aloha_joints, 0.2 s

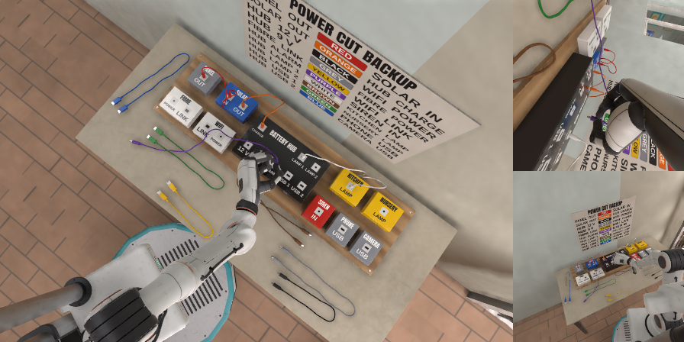R joints -7 23 128 -31 -57 -38, 689 190 146, 92 3 -40, -3 100 0, 0, tips 24 53 155, 26 79 157, 10 64 91, -15 61 80, -31 59 73. Torso joints 487. Base. Camera 529 49 1277, 7 13 -99, 86 -51 0
[-0.118, 0.398, 2.230, -0.533, -0.992, -0.669, 0.00, 0.024, 0.053, 0.155, 0.026, 0.079, 0.157, 0.010, 0.064, 0.091, -0.015, 0.061, 0.080, -0.031, 0.059, 0.073, 0.487, 0.000, 0.000, 0.000]

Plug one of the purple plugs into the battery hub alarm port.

[-0.123, 0.404, 2.232, -0.518, -0.995, -0.679, 0.00, 0.025, 0.058, 0.153, 0.027, 0.074, 0.155, 0.010, 0.064, 0.090, -0.015, 0.061, 0.080, -0.031, 0.059, 0.073, 0.487, 0.000, 0.000, 0.000]
